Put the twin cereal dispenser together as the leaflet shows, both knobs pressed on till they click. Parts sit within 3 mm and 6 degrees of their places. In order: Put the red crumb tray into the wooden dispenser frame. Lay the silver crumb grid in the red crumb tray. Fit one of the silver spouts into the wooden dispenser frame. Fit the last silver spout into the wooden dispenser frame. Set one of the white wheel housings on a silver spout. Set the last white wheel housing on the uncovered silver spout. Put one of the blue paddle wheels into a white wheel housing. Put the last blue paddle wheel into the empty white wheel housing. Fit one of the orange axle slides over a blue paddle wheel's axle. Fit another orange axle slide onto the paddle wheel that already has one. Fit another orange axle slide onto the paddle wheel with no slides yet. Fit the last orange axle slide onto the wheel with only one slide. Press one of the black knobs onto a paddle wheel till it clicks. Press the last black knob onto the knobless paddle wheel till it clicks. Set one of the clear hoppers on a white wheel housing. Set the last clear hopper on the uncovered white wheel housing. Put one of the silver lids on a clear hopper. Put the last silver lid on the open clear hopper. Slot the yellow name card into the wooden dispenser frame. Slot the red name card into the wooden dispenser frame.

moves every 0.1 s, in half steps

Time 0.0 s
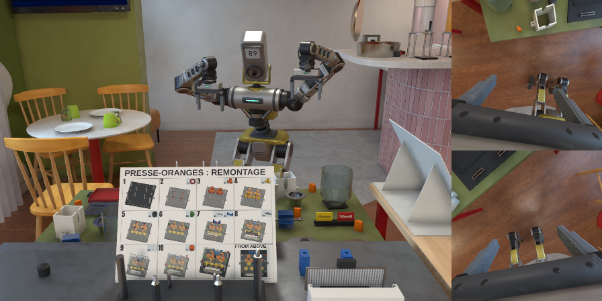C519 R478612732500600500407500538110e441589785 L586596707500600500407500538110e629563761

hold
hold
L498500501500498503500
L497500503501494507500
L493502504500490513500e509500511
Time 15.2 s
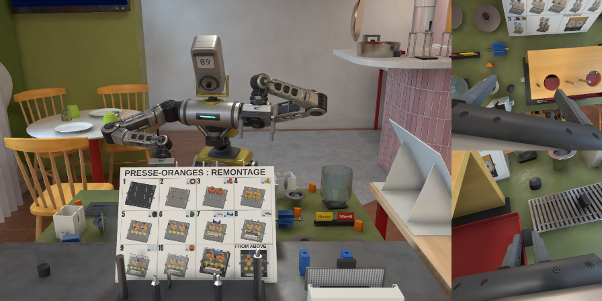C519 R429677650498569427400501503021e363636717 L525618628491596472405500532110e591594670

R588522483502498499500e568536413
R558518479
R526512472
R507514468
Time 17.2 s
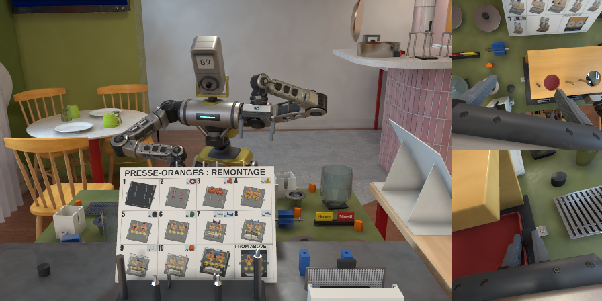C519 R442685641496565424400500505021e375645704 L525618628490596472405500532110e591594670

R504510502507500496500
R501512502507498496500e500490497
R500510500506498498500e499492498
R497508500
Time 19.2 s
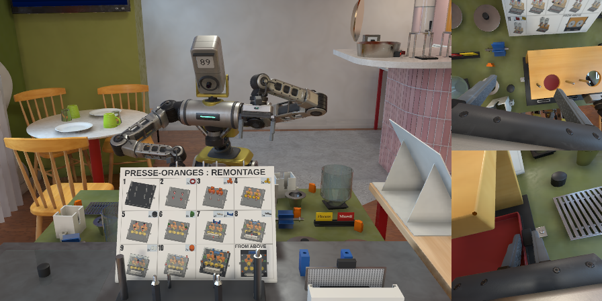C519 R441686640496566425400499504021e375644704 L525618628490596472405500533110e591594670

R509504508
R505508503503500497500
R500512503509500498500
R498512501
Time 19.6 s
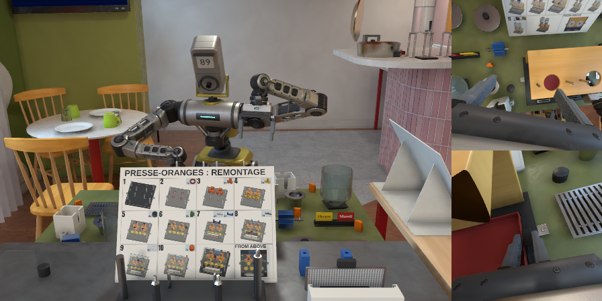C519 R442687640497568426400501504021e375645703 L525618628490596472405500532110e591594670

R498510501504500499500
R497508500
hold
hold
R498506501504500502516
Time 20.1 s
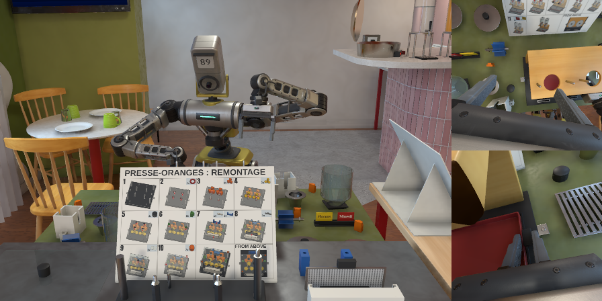C519 R442688640498568427400501504021e375645704 L525618628490596472405500532110e591594670

R498500507
R502472530e494486500
R496448551e481476508
R457456533497500500500e457470539
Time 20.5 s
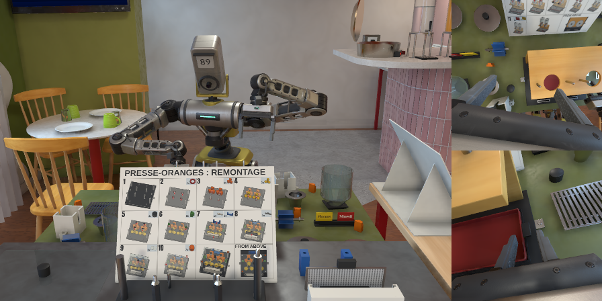C519 R441681647498569427400500504037e374643704 L525618628490596472405500533110e591594670

R412476501494500500500e434462574
R385486482494500500500e428452595
R380486476494500500503
R379486469492500499500
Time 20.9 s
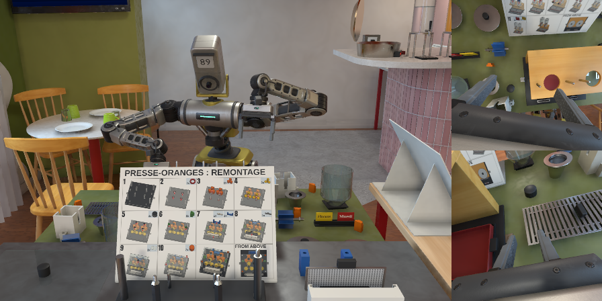C519 R417678644497565424400501504040e360634722 L525618628490596472405500533110e591594670

R379492466493500501496
R381498462493500501500
R387504459494500502500
R406514467494500502500
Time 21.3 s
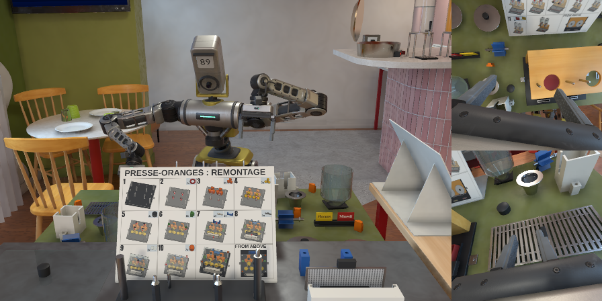C519 R393678635497562421400500504036e355628736 L525618628490596472405500533110e591594670

R432518476494502502500
R464514488
hold
hold
hold
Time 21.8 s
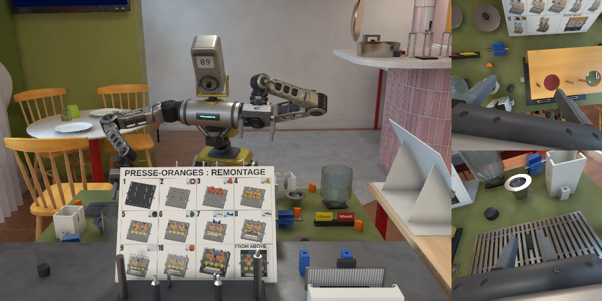C519 R386680633496560420400499505036e355629738 L525618628490596472405500532110e591594670

hold
hold
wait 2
R500516497500498500500
R500530494499498498500e500504494
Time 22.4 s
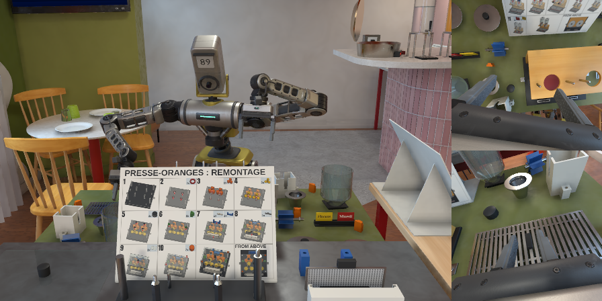C519 R386683633496560420400499504036e355629738 L525618628490596472405500533110e591594670

R499536496499498498500
R500530497
R501520502
R500506500
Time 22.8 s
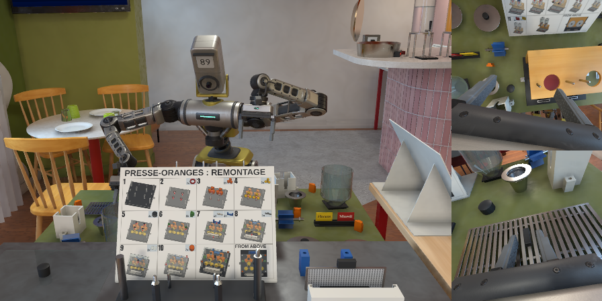C519 R386688633497559420400500503036e356631737 L525618628490596472405500533110e591594670

hold
R500500500500500500464
hold
hold
hold
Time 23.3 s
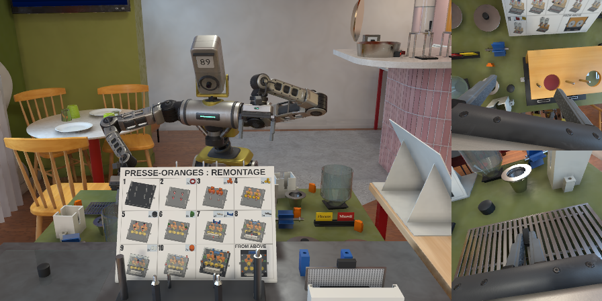C519 R386688633497559420400500503012e356631737 L525618628490596472405500532110e591594670

hold
hold
R500480500
R505460503
R537444510
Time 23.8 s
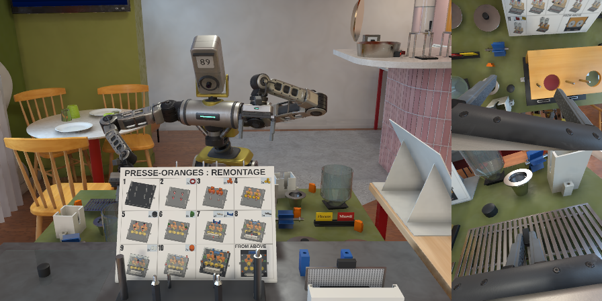C519 R387683633497560420400500503012e355629737 L525618628491596472405500532110e591594670

R575440518499500498500
R603448526
R617460530500498497500
R623478534e520520436
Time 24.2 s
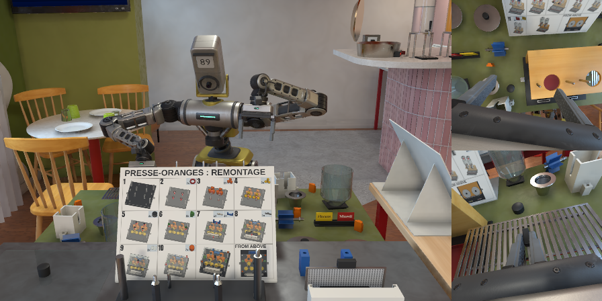C519 R409673639498560420400501503012e356630732 L525618628491596472405500532110e591594670

R622490536e529526423
R623498537e543540414
R623504537e559548406
R624506532e578554400
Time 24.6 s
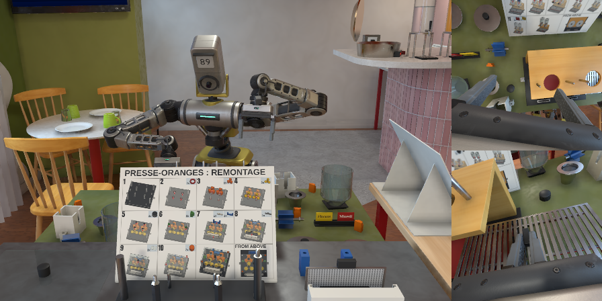C519 R435673647498560420400501503012e365638714 L525618628491596472405500532110e591594670

R624508523e596556400
R628512515498500501500e614554406
R630512511e626546417
R630512505e631538431
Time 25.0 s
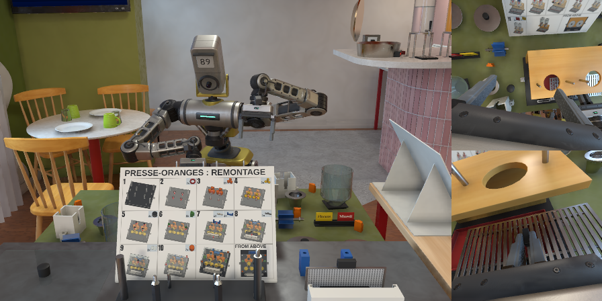C519 R462676650497559420400500504012e389649694 L525618628491596472405500532110e591594670

R623510500498498501500e626530448
R595508495e599518469
R563508488e562508484
R528510474e526500494
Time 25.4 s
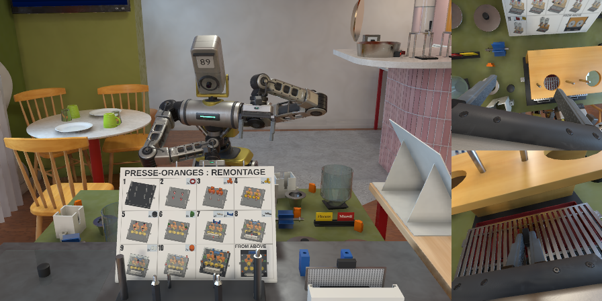C519 R480678647497559419400500503012e410654686 L525618628491596472405500532110e591594670

R507512465e503496497
R498512460e493494498
R497510463e496494498
R499504477
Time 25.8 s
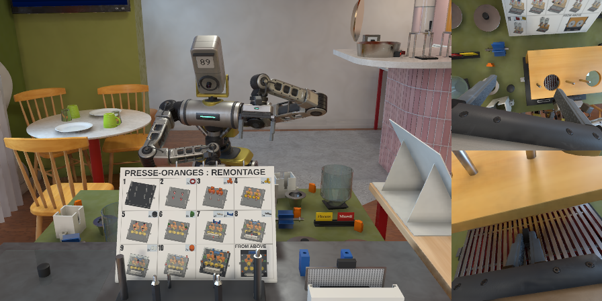C519 R480680640498559419400500503012e410653685 L525618628491596472405500533110e591594670

hold
hold
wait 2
R498500501497502500500
R497504500494502502500
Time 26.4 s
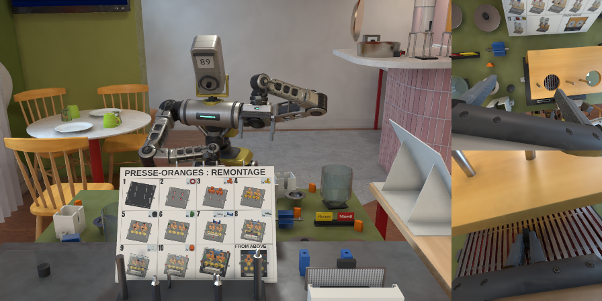C519 R480681639497558419400500504012e410653685 L525618628490596472405500532110e591594670

R497508500493500504500
R497510500494500502500
R497510500
R498510501
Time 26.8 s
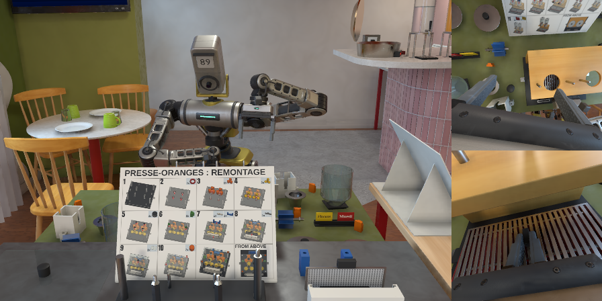C519 R480683639496555417400498504012e410654686 L525618628490596472405500532110e591594670

R501506502
R503502503
R507500505
R506502508
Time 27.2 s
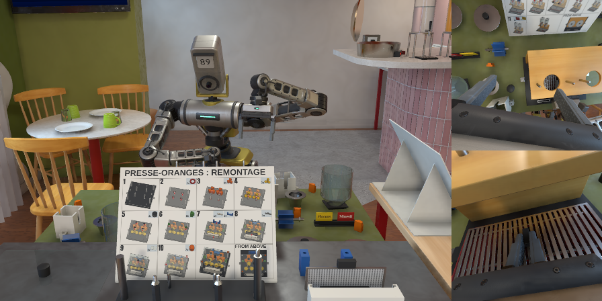C519 R480684640496555417400498503012e410654686 L525618628490596472405500532110e591594670

R504504505503500497500
R500508503507502496500
R497510500507502496500
R497508500
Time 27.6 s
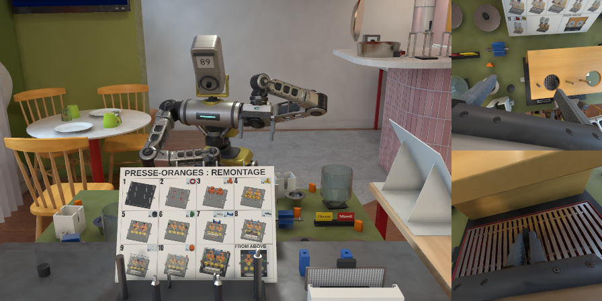C519 R480685640497558419400500503012e410655687 L525618628490596472405500532110e591594670

hold
hold
R498504501501500502516
R500500506
R500482528
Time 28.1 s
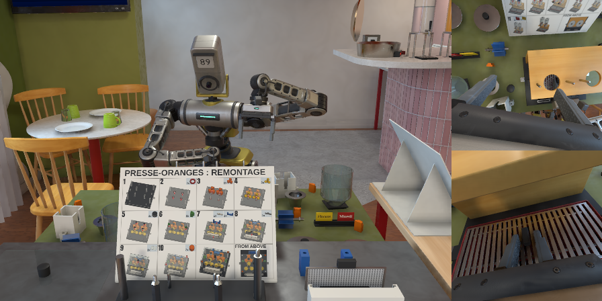C519 R480685641497559419400500503028e410655687 L525618628491596472405500533110e591594670

R497464549e502494496
R464466544504500499500e466488503
R422478522507500499500e422482519
R393486509510498499500e392476536
